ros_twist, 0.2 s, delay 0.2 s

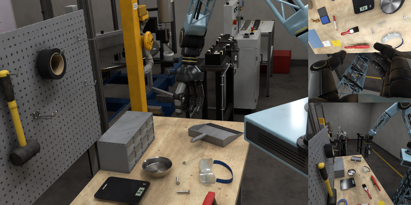R 568 206 1317, -16 24 -96, 50 -82 -28, 75, tips 0 -50 176, 30 48 178, 0 48 178, -30 48 178. Camera -595 848 1883, 85 -37 -37, -43 -90 -8

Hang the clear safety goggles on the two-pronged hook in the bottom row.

twist: {linear: {x: 0.048, y: -0.086, z: -0.144}, angular: {x: -0.17, y: 0.05, z: -0.73}}
gripper: {position: 0.075}
thumb: {thumb_x: 0.000, thumb_y: 0.000, thumb_z: 0.000}
index: {index_x: 0.000, index_y: 0.000, index_z: 0.000}
middle: {middle_x: 0.000, middle_y: 0.000, middle_z: 0.000}
ring: {ring_x: 0.000, ring_y: 0.000, ring_z: 0.000}
